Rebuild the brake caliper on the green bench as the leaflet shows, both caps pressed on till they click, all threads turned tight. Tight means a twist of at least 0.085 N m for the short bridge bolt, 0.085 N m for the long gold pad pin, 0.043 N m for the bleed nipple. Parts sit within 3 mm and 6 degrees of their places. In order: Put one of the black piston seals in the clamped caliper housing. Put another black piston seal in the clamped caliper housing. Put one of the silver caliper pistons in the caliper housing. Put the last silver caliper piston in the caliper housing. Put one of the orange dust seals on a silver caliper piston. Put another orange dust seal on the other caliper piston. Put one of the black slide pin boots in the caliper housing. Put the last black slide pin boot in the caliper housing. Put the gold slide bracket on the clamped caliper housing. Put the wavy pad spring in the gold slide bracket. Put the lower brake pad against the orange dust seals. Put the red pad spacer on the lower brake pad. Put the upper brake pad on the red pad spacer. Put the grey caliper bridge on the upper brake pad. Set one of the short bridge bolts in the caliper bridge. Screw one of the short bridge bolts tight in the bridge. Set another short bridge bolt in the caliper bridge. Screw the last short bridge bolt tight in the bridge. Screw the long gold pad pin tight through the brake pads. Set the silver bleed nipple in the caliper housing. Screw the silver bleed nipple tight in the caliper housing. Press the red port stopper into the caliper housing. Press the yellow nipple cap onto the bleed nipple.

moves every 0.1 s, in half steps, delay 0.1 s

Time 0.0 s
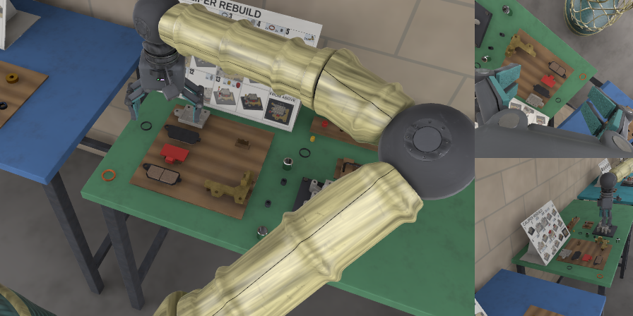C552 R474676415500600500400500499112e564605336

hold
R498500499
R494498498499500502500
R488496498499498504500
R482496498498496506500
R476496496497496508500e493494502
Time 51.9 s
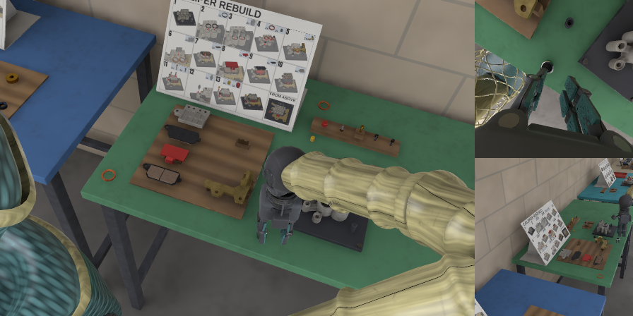C552 R532727375501600501600499499035e575594293

hold
R499500502
hold
R499502504
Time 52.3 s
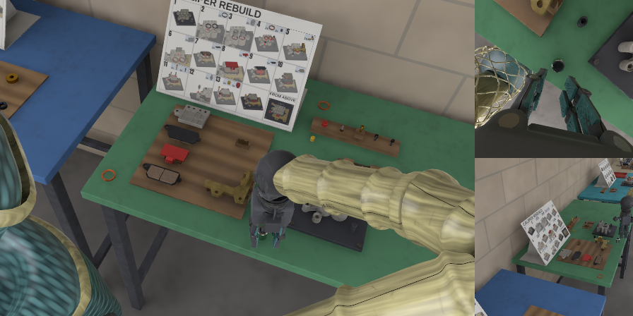C552 R530728375500600500600500501035e575594293

R499512516
R499522529
R499524523
R497520508
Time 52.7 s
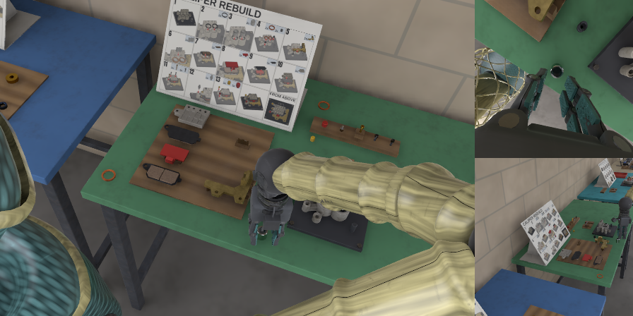C552 R530731379500600500600500501035e575595300

R499516497
R501514498
R500510500
hold
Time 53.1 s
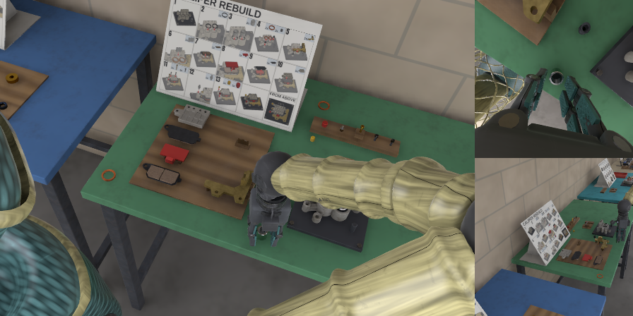C552 R530734379500600500600500501035e575596302

hold
R499498502500500500465
hold
hold
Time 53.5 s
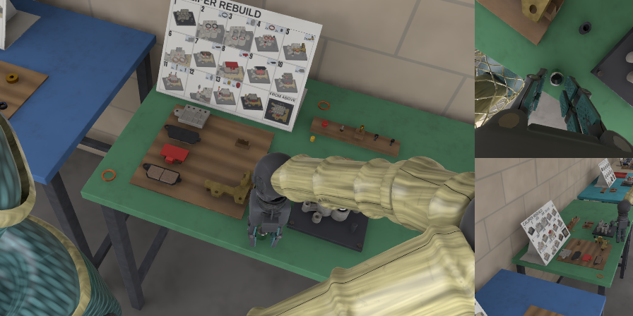C552 R530735379500600500600500501030e575596302

hold
hold
hold
R498490499
R502478501
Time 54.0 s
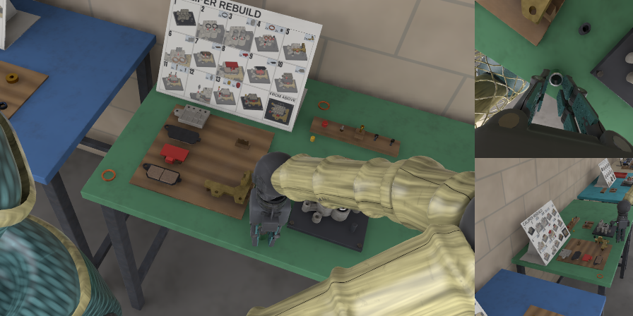C552 R530734379500600500600500501024e575596302

R518462508500502500500
R540450520498506499500
R567454533498516499500
R587466544500526500500
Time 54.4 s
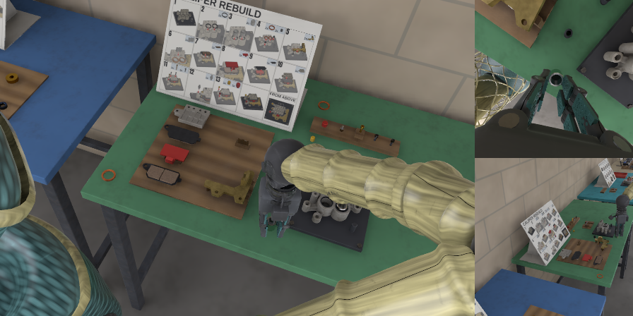C552 R538725383500600500600500495024e576596294

R595476549501528498500
R597478550501528498500
R592480546501526498500
R580486539501524498500
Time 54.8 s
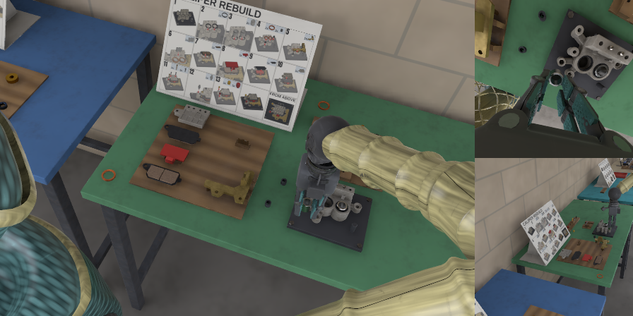C552 R556720392499600500597501476024e579598293

R557500530501516498500
R534510518501508498500
R514508509
hold
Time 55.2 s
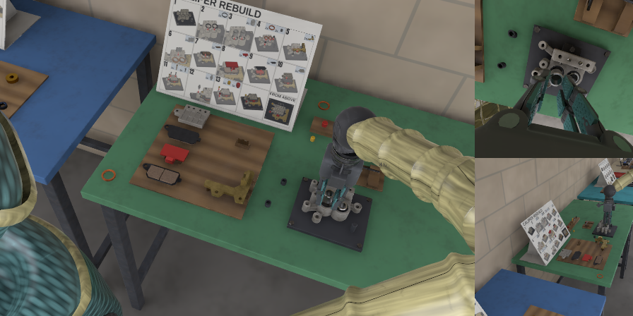C552 R568721398500600500594500467024e580601295

hold
hold
R498500499
R498504499
R498508499
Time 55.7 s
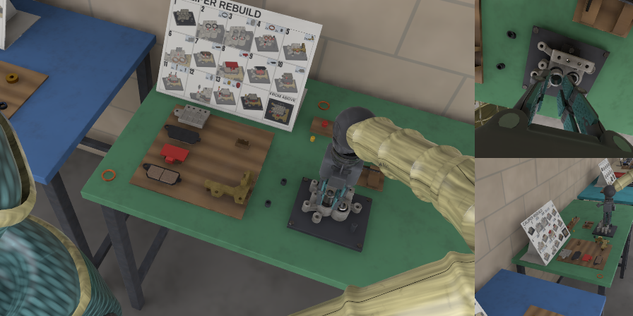C552 R568721398500600500594500467024e580601296

R498510499
R498510499
R500510500
R500510500
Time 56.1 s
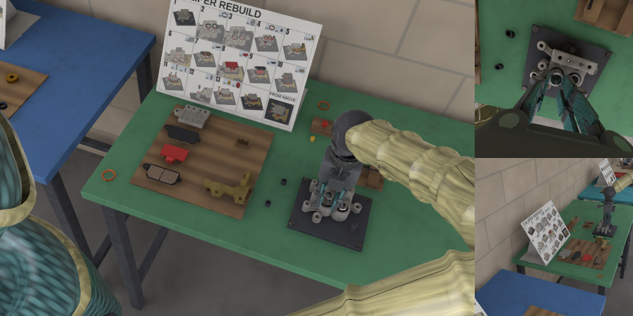C552 R567723398500600500594500467024e581602297

R500510500
R498512499
R498512499500500500510
R498508499500500500507
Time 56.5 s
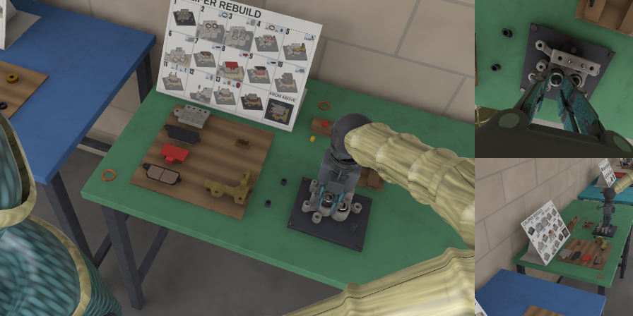C552 R568726398500600500594500467024e581602298

hold
hold
hold
hold
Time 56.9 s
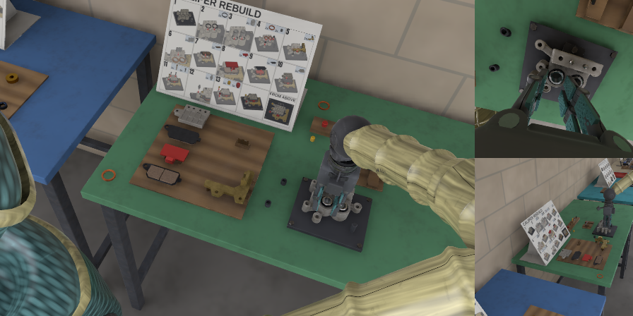C552 R567726398500600500594500467031e581602298

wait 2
R500490500
R496478501
R472462503500496500500
R442454508500492500500
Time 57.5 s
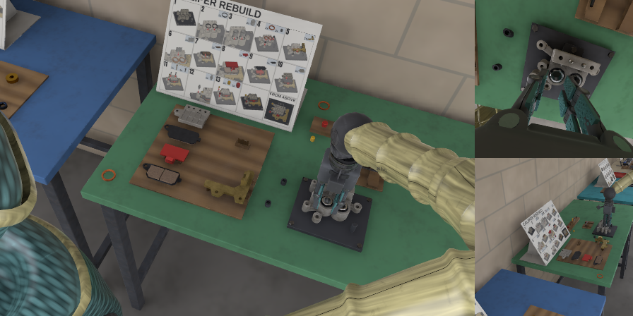C552 R565722398500600500595500468031e580601297

R407468513500480500500
R382490517500466500500e469472549
R372504518500462500500e466476564
R370508517500462500494
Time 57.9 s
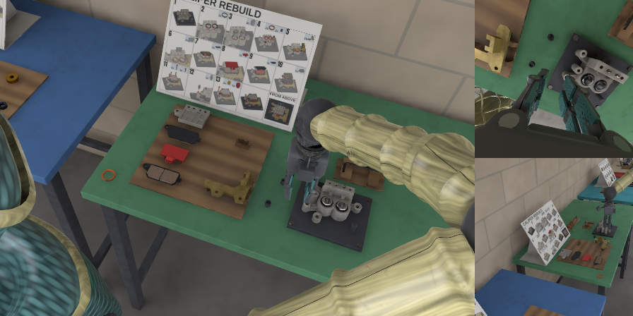C552 R546718401501600500599500485031e575596302

R370508517499464502500
R370508517499464502500
R369508519499464502500
R369508519499464502495
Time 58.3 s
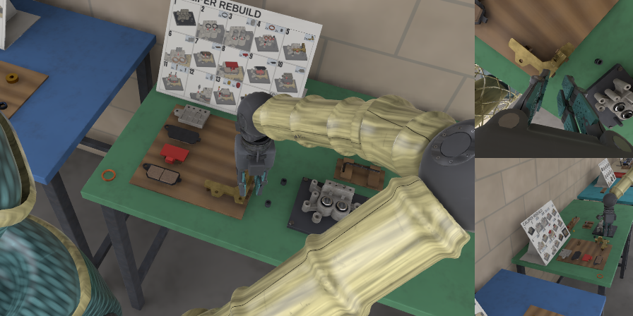C552 R518720404501600500599499512025e567592318

R370510517501464503500
R370510517501464503500e443496582
R369508519499462502500e436498584
R367508519499462502494e434502583
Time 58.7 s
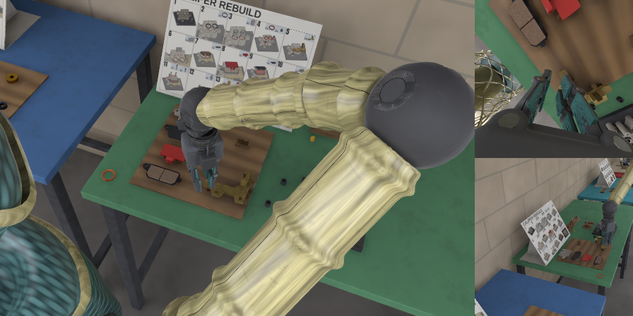C552 R486722408501600500591499541020e551590341

R369508519501464503500e435506581
R370508517501464503500e433510581
R370508517499464502500e429516580
R372512518499464502500e425520578
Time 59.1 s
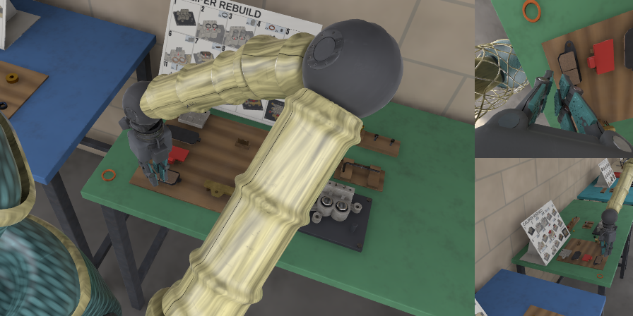C552 R458724412501600500577499564014e535591359

R382522517501468503500e425524574
R400534515501476503500e429526567
R438542509501486503500
R473542506
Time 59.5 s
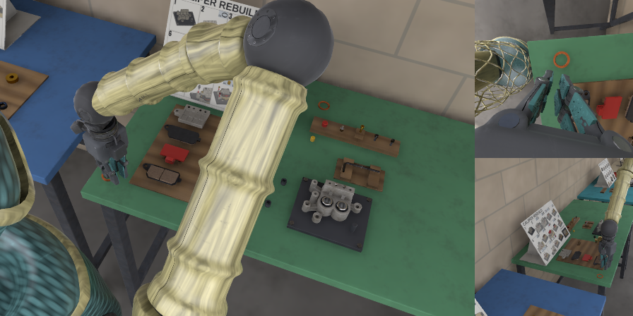C552 R438730415501600500564499577014e520596373

R493526502
R500510500
hold
hold
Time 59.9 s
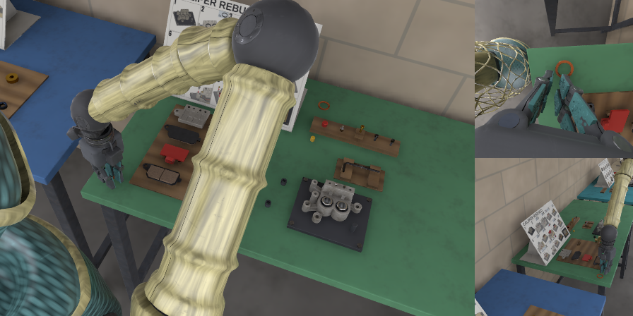C552 R437734415500600500564500577014e519598375

R489510509
R480522515
R484524511
R494518504
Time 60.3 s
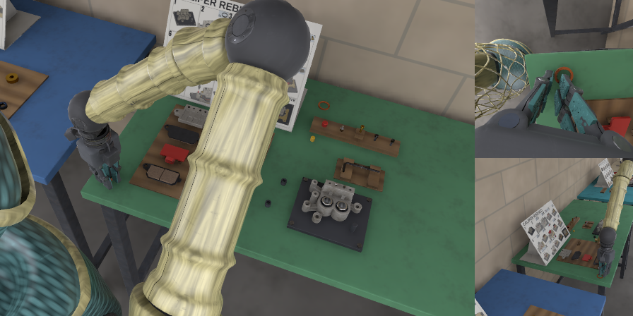C552 R434737417500600500564500577014e516600377

R500516500500500500500
R501514498
R500508500
R500508500
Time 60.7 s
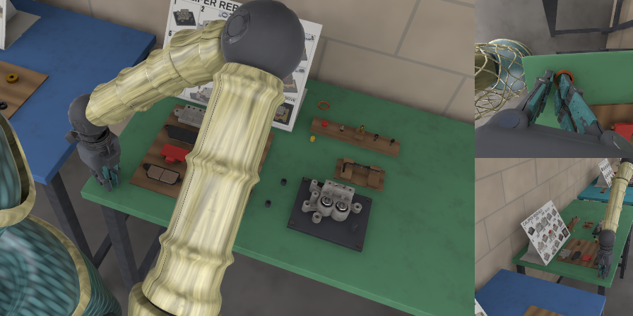C552 R434739417500600500564500577014e515601379

R500508500500500500486
hold
hold
hold
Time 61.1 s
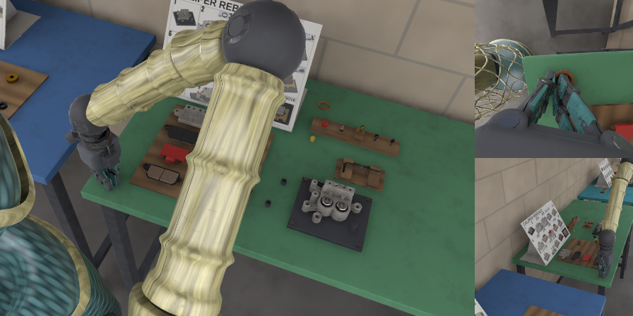C552 R434740417500600500564500577008e515602379

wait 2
R499496502
R499480502
R500448500
R509424497e527466458
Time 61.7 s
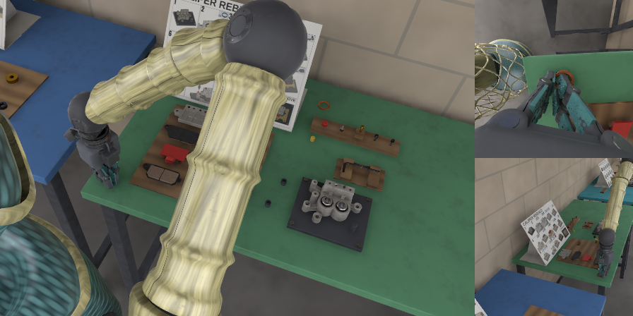C552 R434737417500600500564500577008e516601378

R545428492500498500500
R582448488498496499500
R609472484498494499500
R620488481498492499500
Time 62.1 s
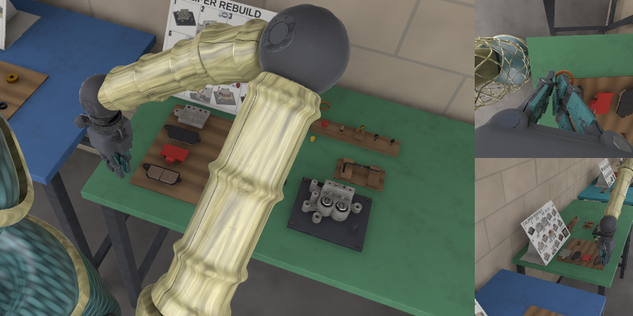C552 R446723415500600500562500579008e527595367

R621496479498490499500e599508432
R623496480501490498500
R623496478501492498500
R623498480499492497500
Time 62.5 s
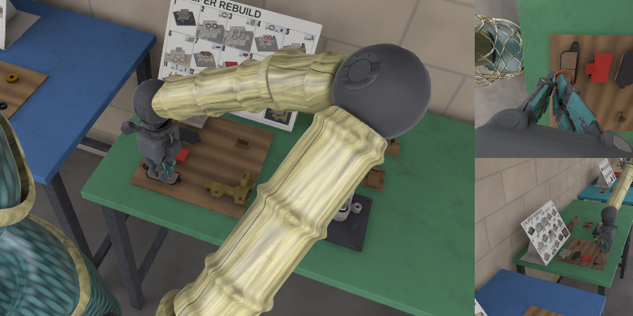C552 R476721410499600501556500583008e555598347

R623498480498492499500
R623496480498492499500
R623496480499490497500
R623496480499490497500
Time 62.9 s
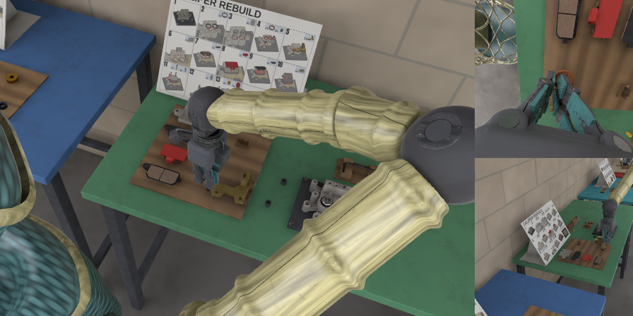C552 R503721406499600500550500587008e573604328

R623496480501492498500
R625496481501492498500
R625498481499490497500
R623498480499490497500
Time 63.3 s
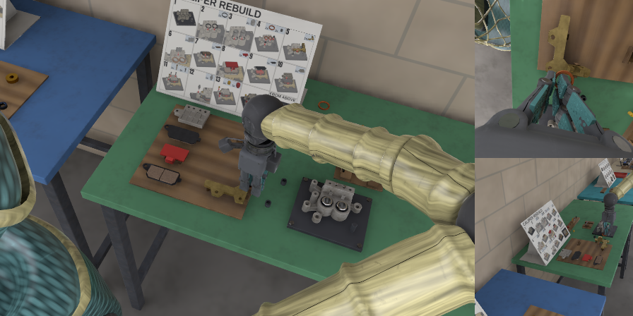C552 R529720402499600500544500590008e586613308

R622496482499492497500
R623496480499492497500
R625496481499492497500
R622498482499492497500
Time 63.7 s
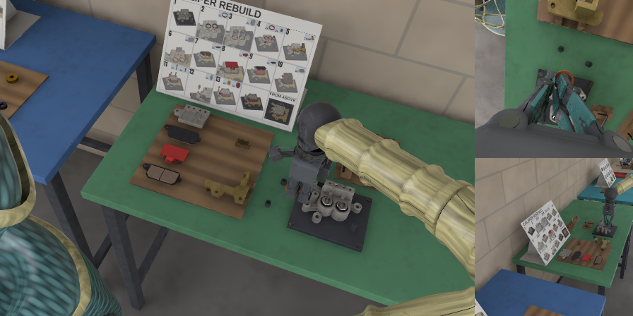C552 R556719397499600500538500592008e594622290

R616500482499492497500
R605504482499492497500
R575514489
R544524494501498498500
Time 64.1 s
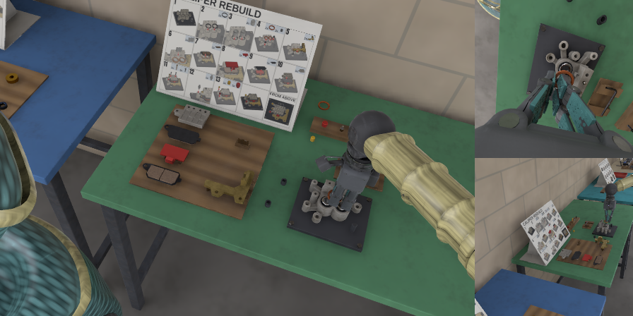C552 R577720394499600500533500594008e598629280

R517518499
hold
hold
hold
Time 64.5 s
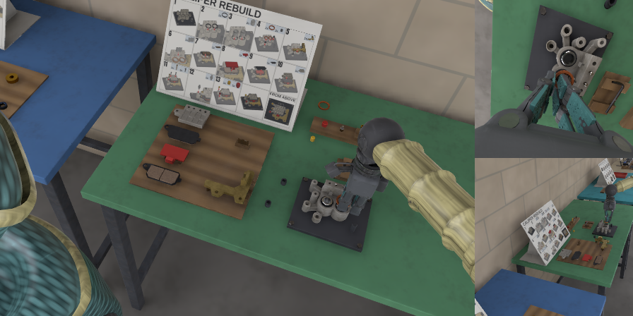C552 R580723394500600500533500594008e598630280

hold
R501500503487500502500
R503500505475500506500
R501502509468500508500
R500504506470500507500
